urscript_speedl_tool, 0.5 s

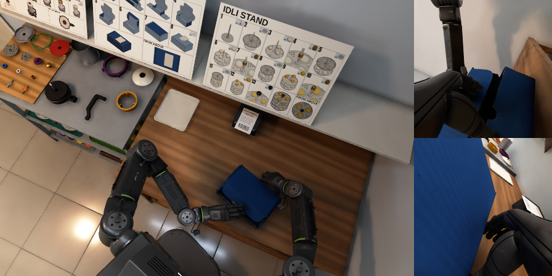R 267 1260 266, 0 100 -1, -67 1 74, 68, tips 12 -5 103, 17 75 105, 4 75 105, -11 77 102, -23 77 91. L 107 1239 159, 64 68 36, -76 60 24, 81, tips 13 10 103, 18 -89 104, 3 -90 105, -11 -91 101, -23 -88 86. Base. Camera 2122, 0 93 36, 100 0 0

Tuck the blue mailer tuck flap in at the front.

speedl(in_tool([0.000, 0.000, 0.000, 0.00, 0.00, 0.00]), a=5) # right
rq_move(60) # right
set_thumb([0.002, 0.016, 0.002]) # right
set_index([0.000, 0.000, 0.000]) # right
set_middle([0.000, 0.000, 0.000]) # right
set_ring([0.000, 0.000, 0.000]) # right
set_little([0.000, 0.000, 0.000]) # right
speedl(in_tool([0.000, -0.001, 0.001, 0.00, 0.00, 0.00]), a=5) # left
rq_move(0) # left
set_thumb([0.000, 0.000, 0.000]) # left
set_index([0.000, 0.000, 0.000]) # left
set_middle([0.000, 0.000, 0.000]) # left
set_ring([0.000, -0.002, 0.001]) # left
set_little([0.000, 0.000, 0.000]) # left
set_base([0.000, 0.000, 0.000])
